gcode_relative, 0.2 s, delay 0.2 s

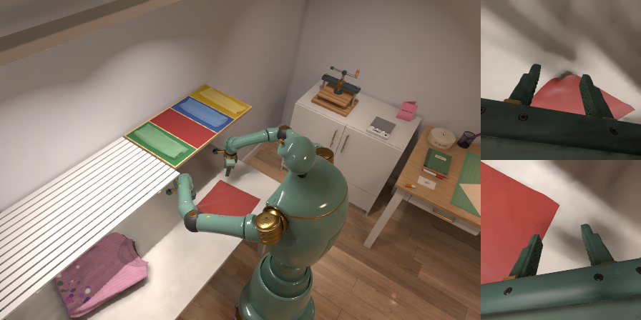R 557 -161 862, 8 8 -99, 71 -71 0, 55. L 572 141 840, -3 -18 -98, 46 -88 14, 55. Base. Camera -207 962 2302, 37 -61 -70, -81 -58 8

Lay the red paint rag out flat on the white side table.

T2 G91 G1 X-2.4 Y1.2 Z2.1 A0.5 B-1.3 C-7.3 S55.2
